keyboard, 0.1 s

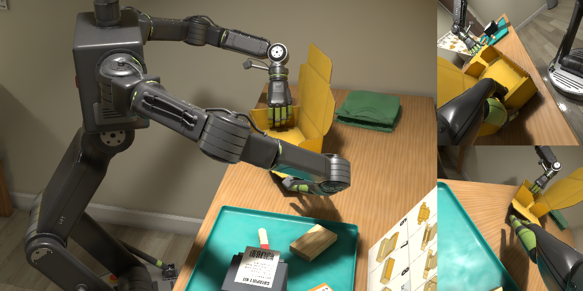R 219 878 1158, -1 100 6, -14 -6 99, 28, tips 56 104 74, 26 140 101, 5 153 102, -18 145 97, -40 123 85. L 165 865 1625, 1 100 0, 6 0 100, 3, tips 18 -35 124, 23 -54 124, 4 -52 123, -12 -49 117, -27 -52 109. Base. Camera 1732, -1 50 86, 100 2 0

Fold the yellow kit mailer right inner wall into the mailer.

R> middle 0 -1 0 L> s1 i2 x3 ring 0 -4 3
